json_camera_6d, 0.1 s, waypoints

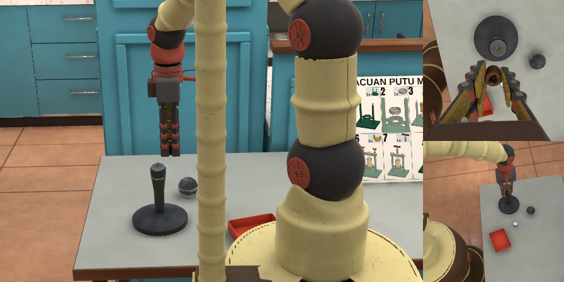R -97 10 1528, 0 91 42, -4 -42 91, 23. Camera 855, 0 -91 -41
{"arm": {"position": [-0.097, 0.010, 1.528], "rotation": [-0.999, 0.018, -0.032, -0.037, -0.417, 0.908], "gripper": 0.023}}

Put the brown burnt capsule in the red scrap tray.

{"arm": {"position": [-0.038, 0.033, 1.518], "rotation": [-1.000, 0.008, -0.005, -0.008, -0.416, 0.909], "gripper": 0.013}}
